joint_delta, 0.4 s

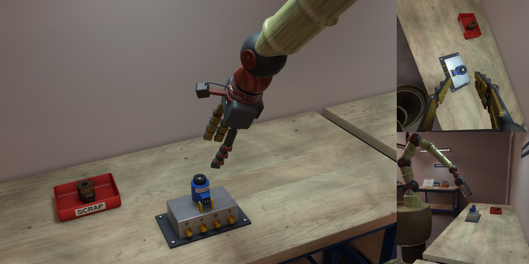R joints 1 -13 33 114 1 17 125, 558 -9 248, 49 -1 -87, 70 -60 39, 65. Torso joints 250. Camera -47 556 720, 68 -58 -46, -67 -74 -5

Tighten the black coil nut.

R500490501509498490505500
